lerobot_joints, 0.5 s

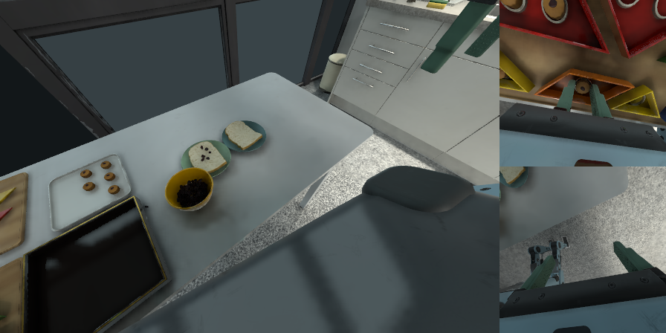R joints 57 119 6 113 128 -105 24, 323 -447 332, 0 0 -100, 0 -100 0, 110. L joints 134 116 -103 104 -95 87 0, 263 651 29, 0 0 -100, 18 -98 0, 29. Torso joints 298. Base. Camera 212 -33 438, 52 -26 -81, -45 -89 0
{"right_j1.pos": 56.9, "right_j2.pos": 118.7, "right_j3.pos": 5.7, "right_j4.pos": 113.2, "right_j5.pos": 127.7, "right_j6.pos": -104.8, "right_j7.pos": 23.7, "right_grip.pos": 100, "left_j1.pos": 134.0, "left_j2.pos": 115.7, "left_j3.pos": -103.1, "left_j4.pos": 104.4, "left_j5.pos": -95.3, "left_j6.pos": 87.0, "left_j7.pos": -0.2, "left_grip.pos": 27, "t1.pos": 297.9, "forward.pos": 0.0, "left.pos": 0.0, "turn_left.pos": 0.0}

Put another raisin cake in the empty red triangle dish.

{"right_j1.pos": 56.9, "right_j2.pos": 118.7, "right_j3.pos": 5.7, "right_j4.pos": 113.2, "right_j5.pos": 127.7, "right_j6.pos": -104.8, "right_j7.pos": 23.7, "right_grip.pos": 100, "left_j1.pos": 135.6, "left_j2.pos": 111.2, "left_j3.pos": -98.4, "left_j4.pos": 108.8, "left_j5.pos": -93.3, "left_j6.pos": 93.5, "left_j7.pos": 8.2, "left_grip.pos": 27, "t1.pos": 298.2, "forward.pos": 0.1, "left.pos": 0.0, "turn_left.pos": 0.0}
